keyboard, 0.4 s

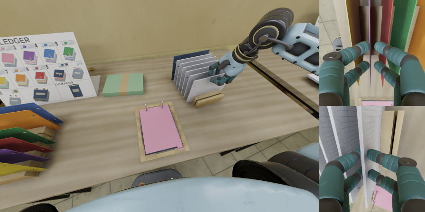R 245 306 371, -10 95 31, 32 33 -89, 0, tips 19 -14 133, 19 -1 124, -19 -1 124, -19 -15 132. L -509 266 55, 0 100 0, -22 0 98, 6, tips 19 11 131, 19 -11 131, -19 -11 131, -19 11 131. Base. Camera 447, 0 80 59, 100 0 0

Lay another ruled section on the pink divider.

R> a1 r28 w2
